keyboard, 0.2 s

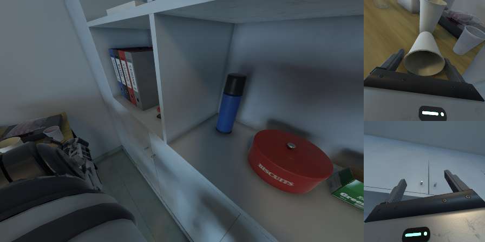R 361 -366 -315, 15 -97 17, 37 -10 -92, 97. L -679 501 414, -93 38 6, 6 0 100, 98. Base. Head 38 35. Camera 536, 0 57 82, 100 0 0

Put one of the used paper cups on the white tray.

L> x3
